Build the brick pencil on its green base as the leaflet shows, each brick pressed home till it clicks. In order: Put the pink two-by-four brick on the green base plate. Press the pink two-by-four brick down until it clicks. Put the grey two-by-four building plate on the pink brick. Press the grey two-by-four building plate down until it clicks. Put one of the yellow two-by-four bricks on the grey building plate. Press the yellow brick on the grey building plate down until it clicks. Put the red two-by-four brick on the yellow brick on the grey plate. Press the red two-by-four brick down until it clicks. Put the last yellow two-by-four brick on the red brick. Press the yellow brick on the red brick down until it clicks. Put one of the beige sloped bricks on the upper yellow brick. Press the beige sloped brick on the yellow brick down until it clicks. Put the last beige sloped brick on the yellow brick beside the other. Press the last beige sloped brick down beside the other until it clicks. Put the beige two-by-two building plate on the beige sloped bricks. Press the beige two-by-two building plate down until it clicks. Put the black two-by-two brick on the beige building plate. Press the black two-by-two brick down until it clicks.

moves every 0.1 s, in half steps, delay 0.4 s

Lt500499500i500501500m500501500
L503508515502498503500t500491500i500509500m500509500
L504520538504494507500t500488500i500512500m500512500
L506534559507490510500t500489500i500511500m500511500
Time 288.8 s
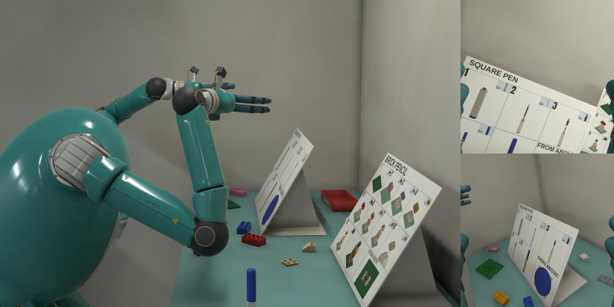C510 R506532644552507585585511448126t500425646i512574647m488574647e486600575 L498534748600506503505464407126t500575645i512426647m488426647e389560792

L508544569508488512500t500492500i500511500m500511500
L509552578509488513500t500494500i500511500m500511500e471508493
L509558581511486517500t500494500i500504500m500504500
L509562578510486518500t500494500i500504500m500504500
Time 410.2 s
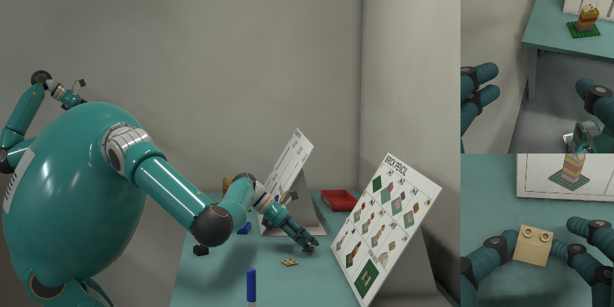C510 R552629650575564483496478402034t500475647i512535647m488517646e488599589 L383559795581557515518500402071t500545645i512456647m488456647e313589755

R495408511500466500500
R491410516501464502500
R488416522501464502500
R488422525500462500500e493444478
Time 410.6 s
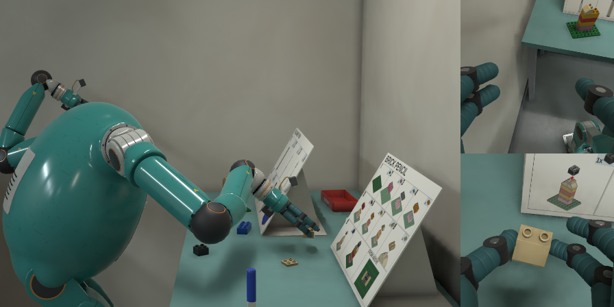C510 R552614651576564493510478403035t500474647i512535647m488516646e488593585 L383559795581557515518500402071t500545645i512456647m488456647e313589755

R486426529500462500500
R485432532500462500500
R485436534500462500500
R484442537500464500500
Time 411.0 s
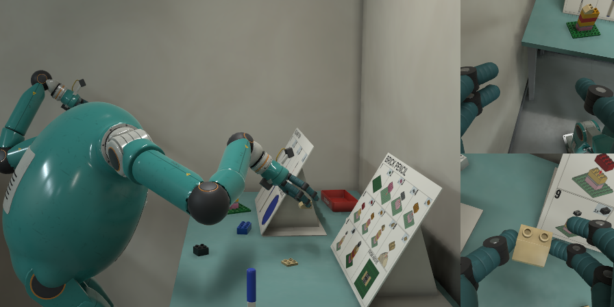C510 R549593657574565517540478411035t500474648i512535647m488516646e486580579 L383559795581557515518500402071t500545645i512456647m488456647e313589755

R482446541500464500500
R481448544501462502500
R480452545501462502500
R477456549500462500500
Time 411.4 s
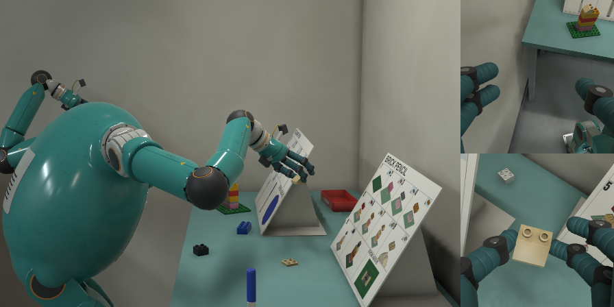C510 R545581664568565535560478423035t500474648i512535647m488516646e487573578 L383559795581557515518500402071t500545645i512456647m488456647e313589755

R477458552500462500500
R476460554500462500500
R476464557500462500500
R473468559500462500500
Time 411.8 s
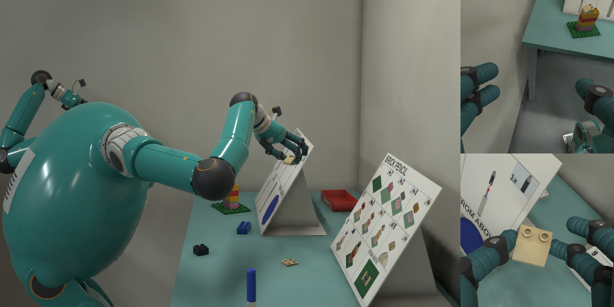C510 R540570675555565552580478444035t500474648i512535647m488516646e491569581 L383559795580557515518500402071t500545645i512456647m488456647e313589755

R470472563500462500500
R470474566501462502500
R469478572501462502500
R467482573500462500500
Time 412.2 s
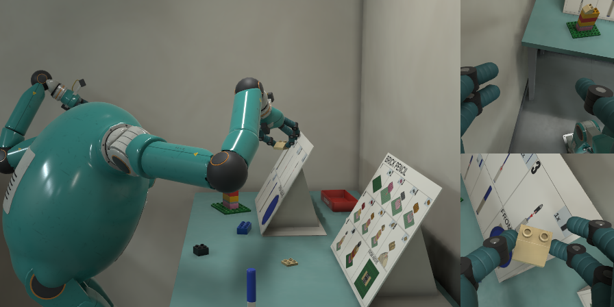C510 R534562688538565566592478469035t500474648i512535647m488516646e499567589 L383559795580558515518500402071t500545645i512456647m488456647e313589755

R465486577502462499500
R464492582502464499500
R462500586500464500500
R458506591500464500500
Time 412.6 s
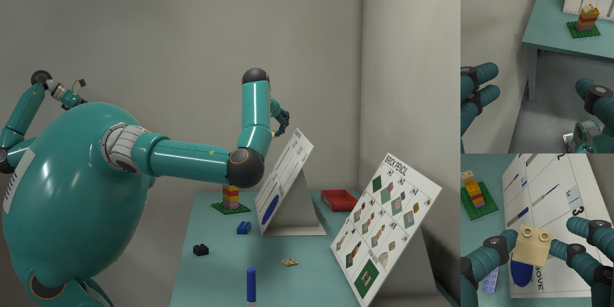C510 R526557705514566574598478500035t500474648i512535647m488516646e509568604 L383559795580558515518500402071t500545645i512456647m488456647e313589755

R457516594500464500500
R457526594500466500500
R459538590500470500500
R460548584502474499500
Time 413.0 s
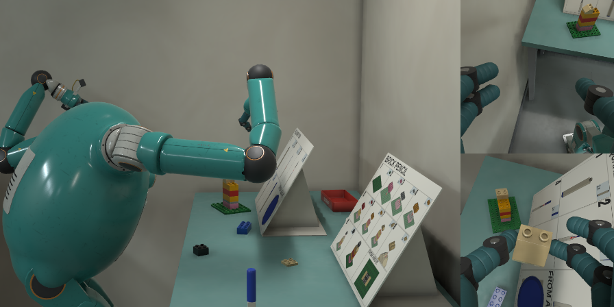C510 R518557722496566575595478524035t500474648i512535647m488516646e517569623 L383559795580558515518500402071t500545645i512456647m488456647e313589755

R463562578502476499500
R466572568500480500500
R472582555500486500500
R479590543502488499500
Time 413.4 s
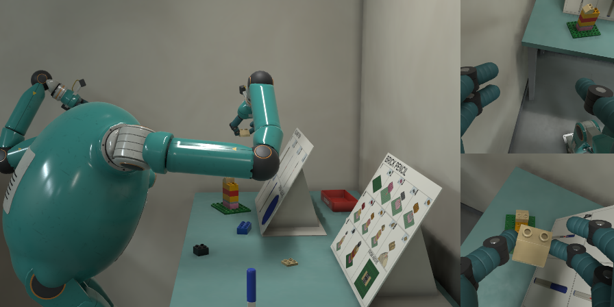C510 R509565742478566572586478546035t500474648i512535647m488516646e519573641 L383559795580558515518500402071t500545645i512456647m488456647e313589755

R486588529503492501500
R491580516500494500500
R497566507500496500500
R499552503
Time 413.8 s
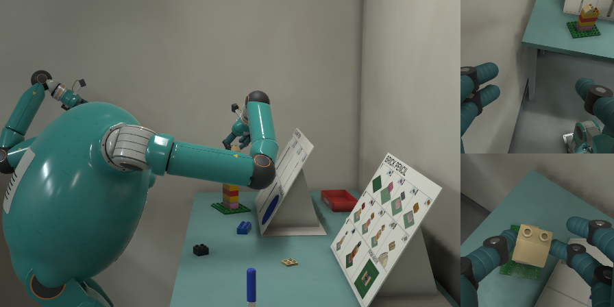C510 R502583755470566569580478556035t500474648i512535647m488516646e516583651 L383559795580558515518500402071t500545645i512456647m488456647e313589755

R500530500
hold
R500500500
R500500500
